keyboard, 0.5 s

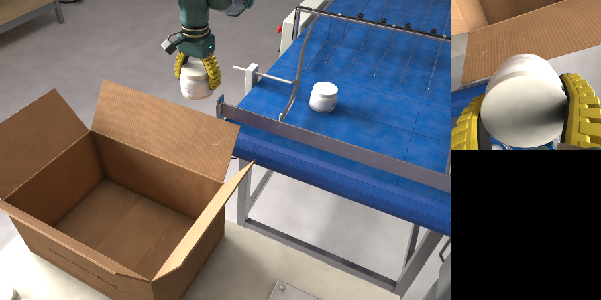R -69 559 870, 0 100 0, -87 0 50, 80. Base. Camera 1010, 0 68 74, 100 0 0

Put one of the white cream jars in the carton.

> x10 B 151 3 0.1
